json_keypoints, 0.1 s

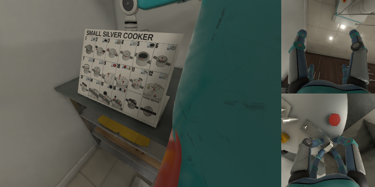R 408 -491 130, 0 -1 -100, -8 100 -1, 31, tips 0 -22 123, 26 0 123, 0 22 123, -22 0 123. L 301 298 152, 0 0 -100, -50 -87 0, 126, tips 0 73 123, 73 0 123, 0 -73 123, -73 0 123. Base. Head -60 38. Camera 119 -75 295, 39 -68 -62, -87 -50 0
{"right": {"points": [408.0, -490.4, 250.1, 410.2, -516.7, 130.3, 405.9, -465.6, 130.0], "thumb": [0.0, -22.4, 123.0], "index": [26.1, 0.0, 122.9], "middle": [0.0, 22.2, 123.2], "ring": [-22.3, 0.0, 122.9]}, "left": {"points": [301.2, 297.5, 272.2, 264.7, 234.5, 152.1, 337.7, 361.1, 152.4], "thumb": [0.0, 72.7, 123.1], "index": [72.8, 0.0, 123.1], "middle": [0.0, -72.8, 123.1], "ring": [-72.8, 0.0, 123.1]}, "base": [0.0, 0.0, 0.000], "head": [-1.046, 0.662]}

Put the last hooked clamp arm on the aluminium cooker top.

{"right": {"points": [408.2, -489.6, 254.3, 410.4, -516.1, 134.5, 406.0, -464.4, 134.2], "thumb": [0.0, -22.7, 122.9], "index": [26.5, 0.0, 123.0], "middle": [0.0, 21.7, 122.9], "ring": [-23.4, 0.0, 122.9]}, "left": {"points": [301.3, 297.5, 272.2, 264.8, 234.4, 152.0, 337.7, 361.0, 152.3]}, "head": [-1.044, 0.663]}
